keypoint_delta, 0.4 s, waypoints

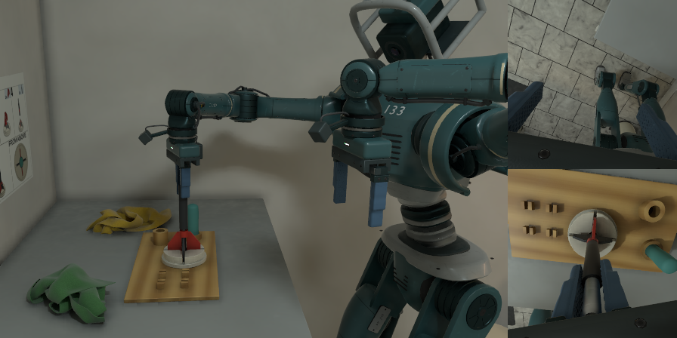R -163 363 1181, -1 100 0, -43 0 90, 20. L 173 273 811, 0 100 0, -30 0 95, 110. Base. Camera 1401, 0 25 97, 100 -1 0

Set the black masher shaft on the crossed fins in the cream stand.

R500503499470500511530500493 L499500500 B500500500
